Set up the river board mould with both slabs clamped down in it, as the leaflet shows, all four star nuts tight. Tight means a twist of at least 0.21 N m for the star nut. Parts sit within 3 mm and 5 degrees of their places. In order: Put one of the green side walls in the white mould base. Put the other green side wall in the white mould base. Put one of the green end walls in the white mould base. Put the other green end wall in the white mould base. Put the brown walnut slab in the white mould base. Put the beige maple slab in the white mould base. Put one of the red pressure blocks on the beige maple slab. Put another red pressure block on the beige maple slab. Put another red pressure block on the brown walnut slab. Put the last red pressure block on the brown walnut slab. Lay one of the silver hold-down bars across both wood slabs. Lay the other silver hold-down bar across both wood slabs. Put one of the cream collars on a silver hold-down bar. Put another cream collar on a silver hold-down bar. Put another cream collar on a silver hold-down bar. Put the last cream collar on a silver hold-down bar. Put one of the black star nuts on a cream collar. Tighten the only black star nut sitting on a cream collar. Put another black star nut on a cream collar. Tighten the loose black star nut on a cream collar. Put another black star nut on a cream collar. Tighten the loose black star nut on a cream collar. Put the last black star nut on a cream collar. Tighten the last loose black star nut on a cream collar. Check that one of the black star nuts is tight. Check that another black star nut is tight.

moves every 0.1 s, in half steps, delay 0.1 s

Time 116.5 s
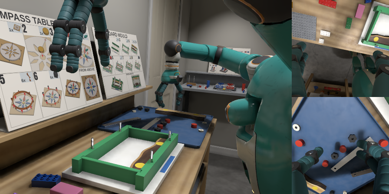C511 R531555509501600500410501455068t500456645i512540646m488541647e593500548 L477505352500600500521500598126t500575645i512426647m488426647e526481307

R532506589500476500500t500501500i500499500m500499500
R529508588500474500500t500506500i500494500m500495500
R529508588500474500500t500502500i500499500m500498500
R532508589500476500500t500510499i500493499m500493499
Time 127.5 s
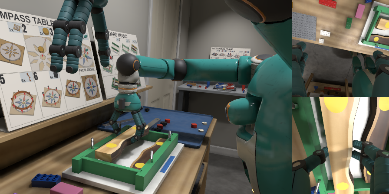C511 R488570439502600499592498462039t500473645i512530646m488528646e534518498 L477505352500600500521500598126t500575645i512426647m488426647e526481307

hold
R500502500
R500502500
R500506500
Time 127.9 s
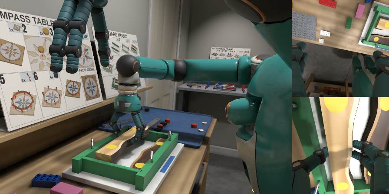C511 R488571439502600499592498462039t500473645i512530646m488528646e534518498 L477505352500600500521500598126t500575645i512426647m488426647e526481307

R500508500
R500508500
R500508500
R502508499
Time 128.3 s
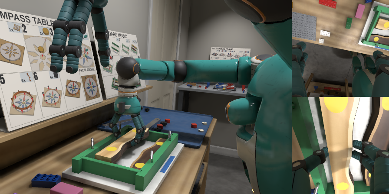C511 R488573439502600499592498462039t500473645i512530646m488528646e534519497 L477505352500600500521500598126t500575645i512426647m488426647e526481307

R502508499
R500508500
R500508500
R500508500
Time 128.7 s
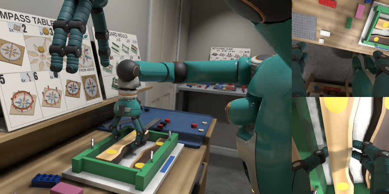C511 R488575439502600499592498462039t500473645i512530646m488528646e534520497 L477505352500600500521500598126t500575645i512426647m488426647e526481307

R502508499
R502508499
R500508500
R500508500
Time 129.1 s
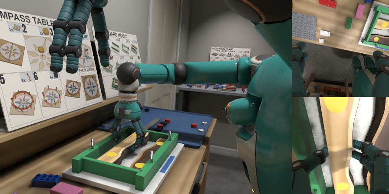C511 R488577439502600499592498462039t500473645i512530646m488528646e534522498 L477505352500600500521500598126t500575645i512426647m488426647e526481307

R500508500
R500508500
R502510499
R502508499
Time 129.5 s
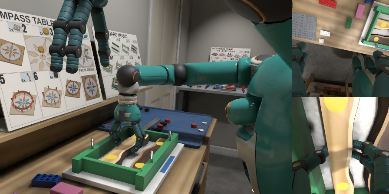C511 R488579439502600499592498462039t500473645i512530646m488528646e534523497 L477505352500600500521500598126t500575645i512426647m488426647e526481307

R500506500
hold
R500498500
hold
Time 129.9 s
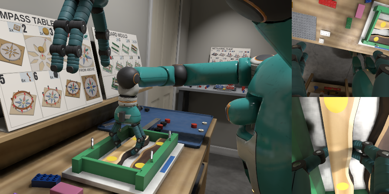C511 R489580439502600499592498462039t500473645i512530646m488528646e534523497 L477505352500600500521500598126t500575645i512426647m488426647e526481307

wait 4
R500500500t500528489i500476492m500475491
Rt500512497i500490498m500489498
Rt500499500i500501500m500501500
Rt500498500i500502500m500502500
Rt500497500i500503500m500503500
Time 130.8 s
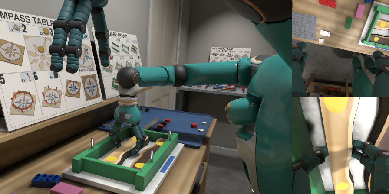C511 R489580439502600499592498462042t500471645i512531646m488529647e534523497 L477505352500600500521500598126t500575645i512426647m488426647e526481307

Rt500497500i500504500m500504500
Rt500497500
Rt500497500i500502500m500503500
Rt500497500
hold
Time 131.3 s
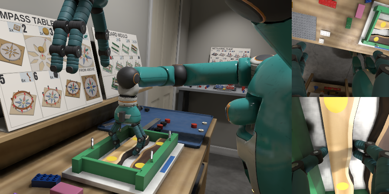C511 R489580439502600499592498462051t500466645i512535646m488534647e534523497 L477505352500600500521500598126t500575645i512426647m488426647e526481307

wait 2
R498494501
R498488501
R498478501
R500470500501498502500t500499500m500501500
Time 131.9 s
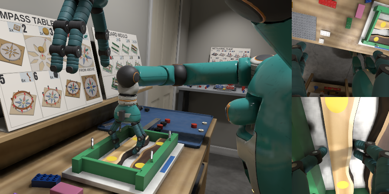C511 R488579439502600499592498462052t500465645i512535646m488534647e534523497 L477505352500600500521500598126t500575645i512426647m488426647e526481307

R500464500502498504500
R498464501503500505500t500495500i500504500m500505500
R496472502504500512500t500491500i500508500m500508500
R495484503507500519500t500496500i500504500m500504500
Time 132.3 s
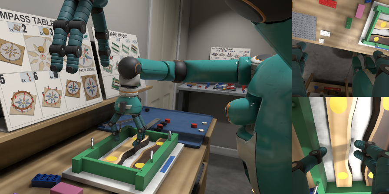C511 R488571439500600500593500463054t500464645i512535646m488535647e534519498 L477505352500600500521500598126t500575645i512426647m488426647e526481307

R493492504509500522500t500490500i500510500m500510500
R492496502509500522500t500497500i500504500m500504500
R494500501509500522500t500489500i500512500m500511500
R495506503508500520500t500497500i500503500m500503500
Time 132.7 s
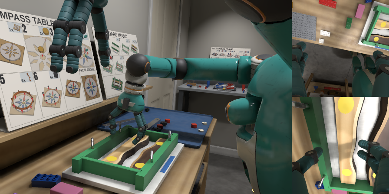C511 R486569440484598506591517463072t500455645i512544646m488544647e535517500 L477505352500600500521500598126t500575645i512426647m488426647e526481307

R493518504506500517500t500490500i500510500m500510500
R495528503505500513500t500488500i500512500m500512500
R497524499505500509500i500511500
R499514498503500505500t500493500
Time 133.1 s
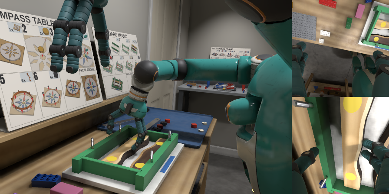C511 R485572440471595511588531464091t500446645i512553647m488553647e535518501 L477505352500600500521500598126t500575645i512426647m488426647e526481307

hold
R500502500
hold
hold
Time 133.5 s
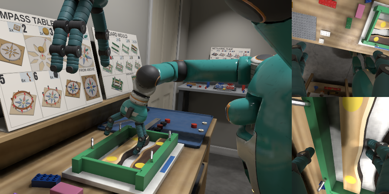C511 R485574440468594512587534465104t500439645i512559647m488560647e535519500 L477505352500600500521500598126t500575645i512426647m488426647e526481307

hold
R498500501
R496500502
R495500503
R493500504
